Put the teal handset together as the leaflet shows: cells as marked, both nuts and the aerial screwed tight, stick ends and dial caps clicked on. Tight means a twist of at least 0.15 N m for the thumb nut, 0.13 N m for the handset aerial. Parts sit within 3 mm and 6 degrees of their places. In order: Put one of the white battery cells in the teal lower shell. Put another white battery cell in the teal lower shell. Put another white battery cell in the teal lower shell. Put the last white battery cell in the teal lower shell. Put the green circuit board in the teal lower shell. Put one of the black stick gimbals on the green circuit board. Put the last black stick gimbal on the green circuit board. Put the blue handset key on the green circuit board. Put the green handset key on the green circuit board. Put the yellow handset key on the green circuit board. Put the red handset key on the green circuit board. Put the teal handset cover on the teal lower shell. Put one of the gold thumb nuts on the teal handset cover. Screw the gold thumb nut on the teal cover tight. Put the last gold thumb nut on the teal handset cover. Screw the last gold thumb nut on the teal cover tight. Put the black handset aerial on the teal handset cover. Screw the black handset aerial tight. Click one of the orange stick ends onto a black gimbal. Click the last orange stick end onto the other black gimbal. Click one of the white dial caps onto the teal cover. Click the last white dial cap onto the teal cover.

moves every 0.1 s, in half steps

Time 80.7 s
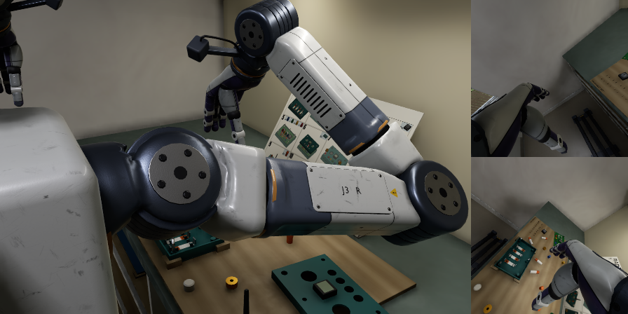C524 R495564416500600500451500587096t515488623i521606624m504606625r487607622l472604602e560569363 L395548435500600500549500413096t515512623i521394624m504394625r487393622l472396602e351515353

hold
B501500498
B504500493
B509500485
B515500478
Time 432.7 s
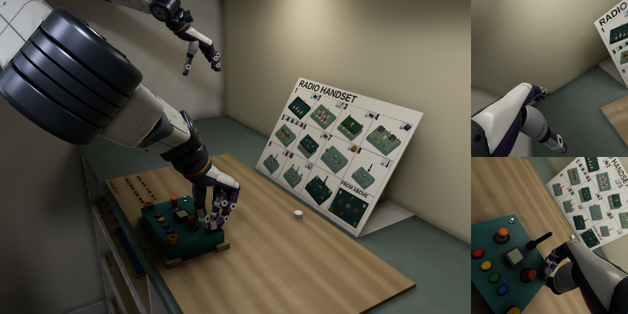C524 R488613421499598482564514575010t514532624i524557625m505557625r490543556l478542551e462521339 L474562566500600500417500444096t515512623i521394624m504394625r487394622l472396602e375494572

hold
Ri498492497
hold
hold
Rt502517495
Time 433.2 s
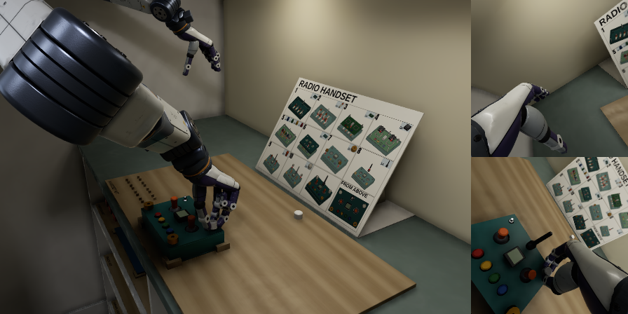C524 R488613421499598482564514575010t514532624i524558625m505557625r490543556l478542551e462521339 L474562566500600500417500444096t515512623i521394624m504394625r487394622l472396602e375494572

R500502500
R500506500
R500510500t502518494
R500514500t502521493i498491497m500491496
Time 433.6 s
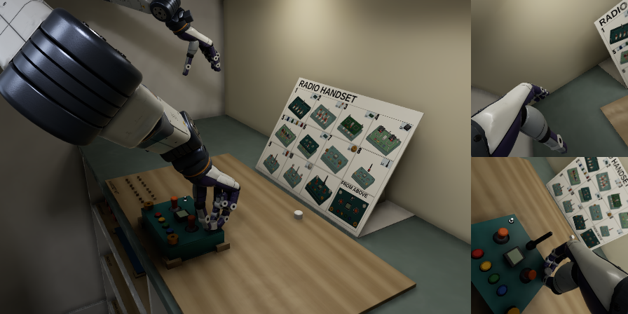C524 R488613421500598482564514575010t514532624i524557625m505557624r490543556l478542551e462522339 L474562566500600500417500444096t515512623i521394624m504394625r487394622l472396602e375494572

R500518500t503524491i498490497m500490496
R499522498t504527490i498490497m500489495
R497526497t505528489
R502502499500500500500t505528490i498491497
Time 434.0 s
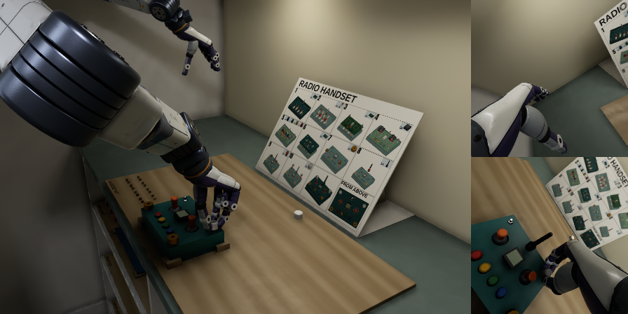C524 R488613422500599483564513575010t513530624i523554624m505556624r490543556l478542551e462522340 L474562566500600500417500444096t515512623i521394624m504394625r487394622l472396602e375494572

Rt505528489
hold
R502504501
hold
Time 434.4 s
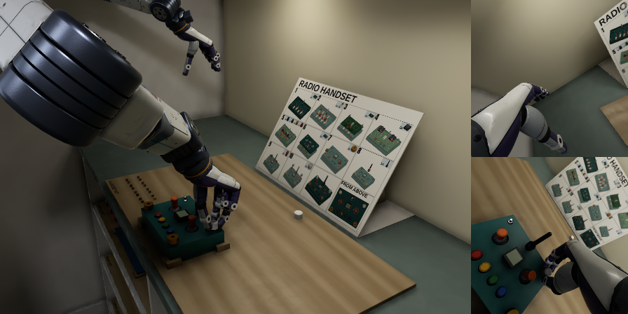C524 R488613422500599484564513575010t513531624i524555625m505556624r490543556l478542551e462522339 L474562566500600500417500444096t515512623i521394624m504394625r487394622l472396602e375494572

Rt504526490i498489495m500489494
hold
R502502501
R501498502
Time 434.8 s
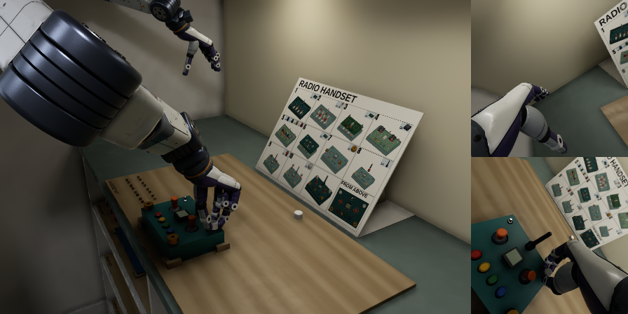C524 R489613422500599483564513575009t513531624i524554624m506556624r490543556l478542551e462522339 L474562566500600500417500444096t515512623i521394624m504394625r487394622l472396602e375494572

R501496502
hold
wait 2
R501498502
hold
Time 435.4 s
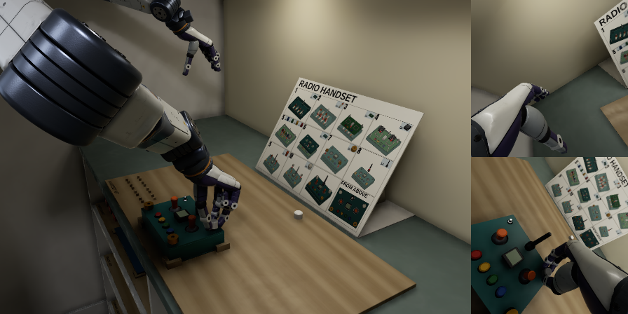C524 R489612422500599483564513575009t513531624i525555624m506556624r490543556l478542551e462522339 L474562566500600500417500444096t515512623i521394624m504394625r487394622l472396602e375494572

R501498502
R502498501
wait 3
R501500502t502514496i498495498m500494497
R501502502t499500500i500499500m500499500
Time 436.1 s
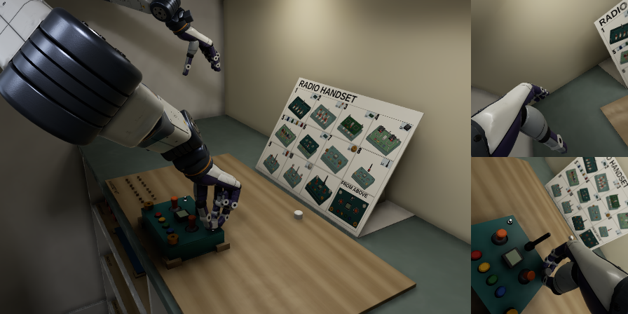C524 R489612422500599483564513575011t514530624i524555625m506556624r490543556l478542551e462521339 L474562566500600500417500444096t515512623i521394624m504394625r487394622l472396602e375494572

Rt500498500i500502500m500502500
Rt500497500i500504500m500504500
Rt501495499i501510500m500509500r500499502l500499501
Ri500510500m500509500r500498504l501498505
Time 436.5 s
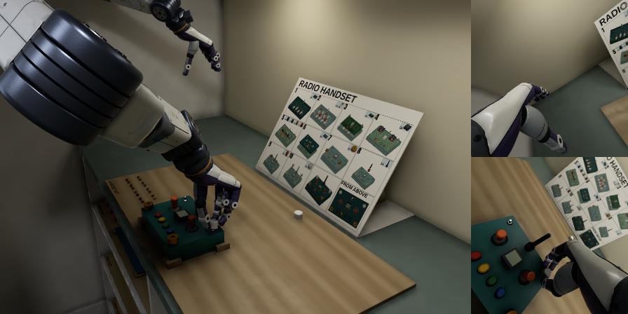C524 R489612422500599483564513575019t514526624i525560625m506561624r490543557l478542551e462522339 L474562566500600500417500444096t515512623i521394624m504394625r487394622l472396602e375494572

R499500496509500502500t501499500i499507501m500506501r500499503l500499503
R498498492519502501500t501502501r500499506l501498505
R499496488525502499500l500500503
R497496490525502499500r500499505
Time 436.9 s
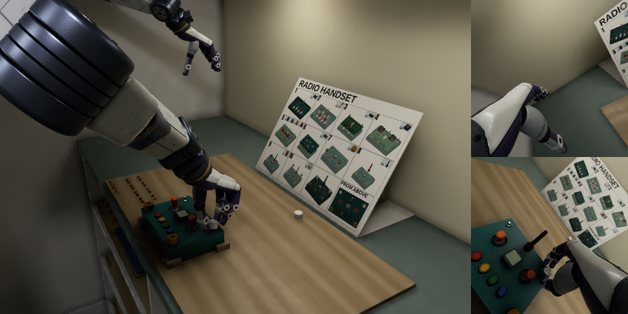C524 R488612421500600493565506576026t515526625i524567626m506567625r490541563l478540557e461518337 L475562566500600500417500444096t515512623i521394624m504394625r487394622l472396602e375494572

R498496494516500499500r500500502l500500502
Rr500500502
hold
hold
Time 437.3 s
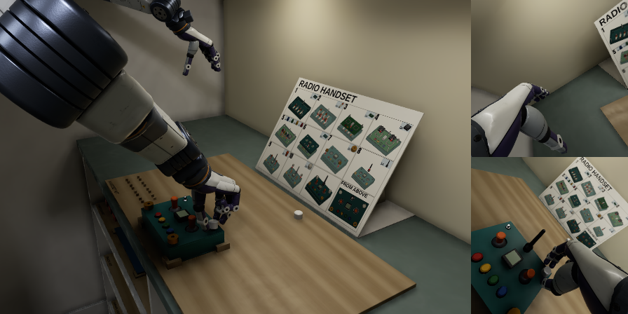C524 R488612421500600500565500576026t515527625i524567626m506567625r490540566l478540559e460516336 L474562566500600500417500444096t515512623i521394624m504394625r487394622l472396602e375494572

Rl501499501
Rt500507500i500494500m500495500
hold
Rt500507500i500494500m500494500
Rt500501500i500494500m500494500
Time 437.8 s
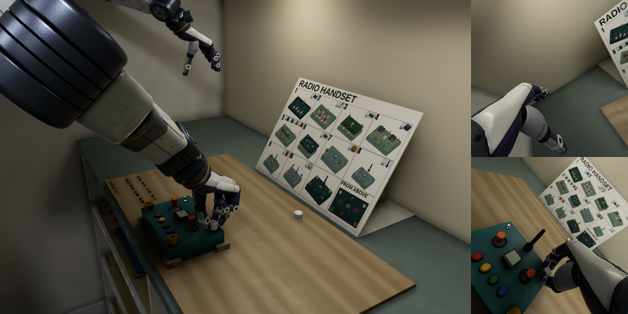C524 R488612421500600500565500576016t515531625i524562626m506563626r490540566l479539560e460516336 L474562566500600500417500444096t515512623i521394624m504394625r487394622l472396602e375494572

Rt500501499i500494500m500499500
Rt500506498i499498499m500498499
Rt501512497i499499499m500497498r500500499l500500499
Rt502515496i499497498m500495498r500500497l500500497
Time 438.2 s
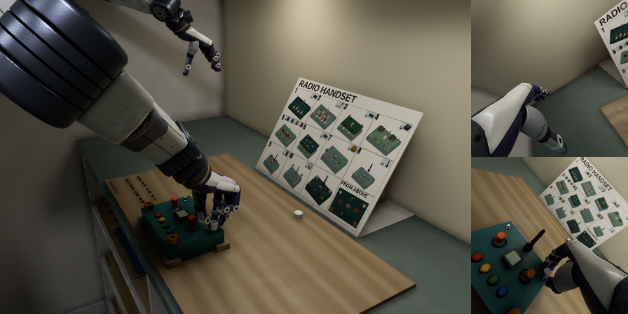C524 R488612421500600500565500576014t515532625i524560626m506561626r490540566l479539559e460516336 L474562566500600500417500444096t515512623i521394624m504394625r487394622l472396602e375494572

Rt501512497m500496498l501500497
Rr500500497
Rm499495498r500500497l501501497
hold
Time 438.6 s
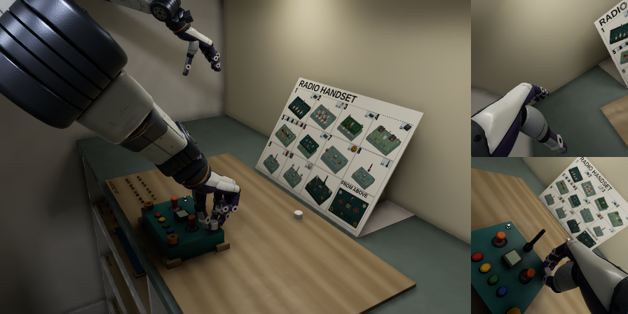C524 R488612421500600500565500576013t515533625i524560625m506561625r490540562l479539556e460516336 L474562566500600500417500444096t515512623i521394624m504394625r487394622l472396602e375494572

Rr500500497l500500498
Rt501513496i499495498m500495498r500500497l500500498
Rt502518494i498492497m500492497
R499500502t502520493i498491497m500491496r500501498l500501498
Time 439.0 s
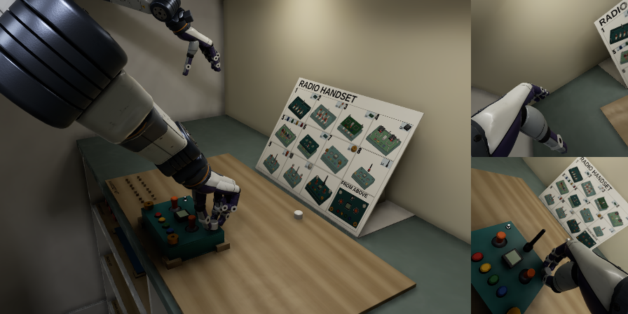C524 R488612421500600500565500576013t515533625i524560625m506561625r490540559l479540553e460516336 L474562566500600500417500444096t515512623i521394624m504394625r487394622l472396602e375494572

R499502502
R498504501t501518494r499501498l500501499
R500508500l500501499
R500512500
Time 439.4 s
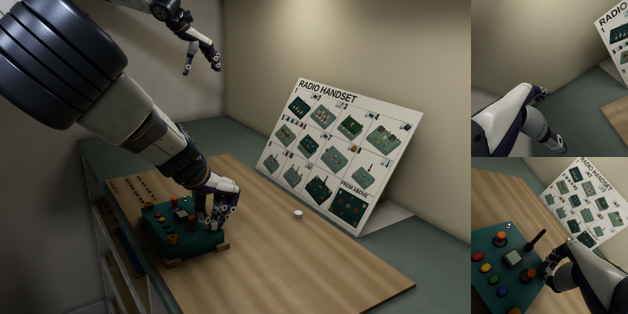C524 R488612421500600500565500576012t515533624i524559625m506560625r490541557l479541551e460516336 L474562566500600500417500444096t515512623i521394624m504394625r487394622l472396602e375494572

R500514500m500492497r500501499
R498516501t502521493i499491497m500491497r500502499l500501500
R500518500t502523491i498490496m500490496
R500522500t502526490i498489496
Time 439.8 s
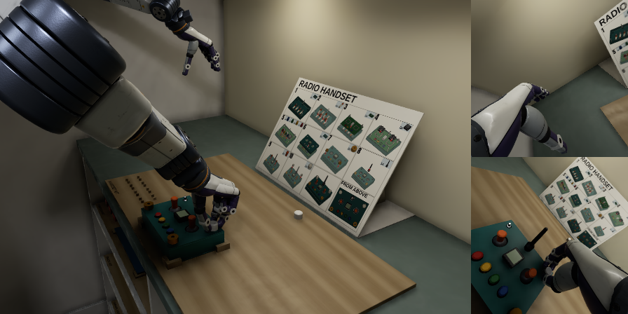C524 R488613421501600500565500576011t515533624i524558625m506560625r490542556l478542551e460517336 L474562566500600500417500444096t515512623i521394624m504394625r487394622l472396602e375494572

R500526500t503526490m499489495
R502502501
hold
R502502501
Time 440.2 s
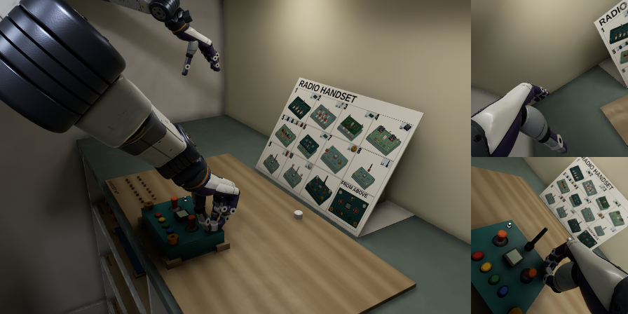C524 R488613421500600499565500576010t515534624i524558625m505560625r490543556l478542551e460517336 L474562566500600500417500444096t515512623i521394624m504394625r487394622l472396602e375495572

hold
hold
hold
R501500502
